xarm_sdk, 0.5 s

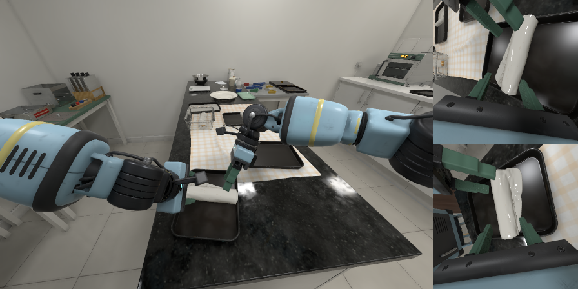R 509 -33 61, -35 40 -85, 91 -8 -41, 58. L 490 74 54, 57 -29 -77, -79 7 -61, 60. Base. Head 0 35. Camera 208 0 411, 82 0 -57, 0 -100 0
right.set_servo_cartesian([509.2, -32.5, 60.5, -154.3, -19.3, 75.7])
right.set_gripper_position(446)
left.set_servo_cartesian([490.2, 74.1, 53.7, -141.7, -11.0, -103.8])
left.set_gripper_position(465)
base.move(0.0, 0.0, 0.0)
head.move(0.1, 35.0)

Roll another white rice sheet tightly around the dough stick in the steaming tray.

right.set_servo_cartesian([507.6, -32.8, 58.4, -160.0, -19.7, 77.6])
right.set_gripper_position(470)
left.set_servo_cartesian([494.1, 76.2, 61.2, -159.8, -12.9, -100.0])
base.move(-0.2, 0.0, 0.0)
